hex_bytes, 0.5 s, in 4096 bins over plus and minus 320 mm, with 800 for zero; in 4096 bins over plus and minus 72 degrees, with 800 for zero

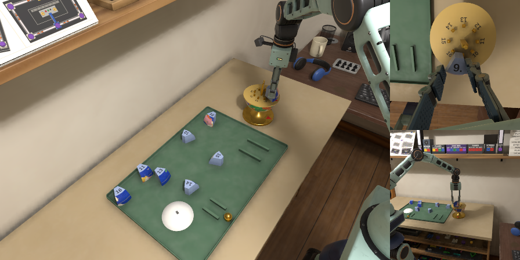R 271 623 812, 0 100 -1, 33 1 94, 40. Base. Camera 791, -2 72 70, 100 3 0

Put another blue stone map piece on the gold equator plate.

7DA83F7FF800802774C63800800800
